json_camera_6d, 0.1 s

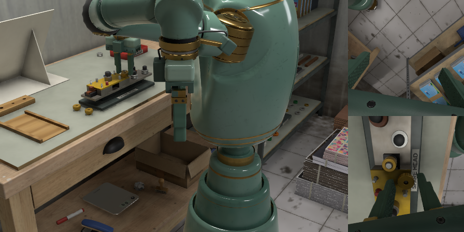R -170 -157 1560, 1 90 44, 92 16 -35, 35. L 11 5 823, 1 90 43, -1 43 -90, 110. Base. Camera 638, -1 -90 -43
{"right": {"position": [-0.170, -0.157, 1.560], "rotation": [0.384, -0.409, 0.828, 0.924, 0.165, -0.346], "gripper": 0.035}, "left": {"position": [0.011, 0.005, 0.823], "rotation": [1.000, -0.002, -0.017, -0.015, 0.435, -0.900], "gripper": 0.110}, "base": [0.000, 0.000, 0.000]}

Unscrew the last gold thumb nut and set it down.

{"right": {"position": [-0.170, -0.157, 1.560], "rotation": [0.384, -0.409, 0.828, 0.924, 0.164, -0.347], "gripper": 0.013}, "left": {"position": [0.011, 0.005, 0.823], "rotation": [1.000, -0.002, -0.017, -0.015, 0.435, -0.900], "gripper": 0.110}, "base": [0.000, 0.000, 0.000]}
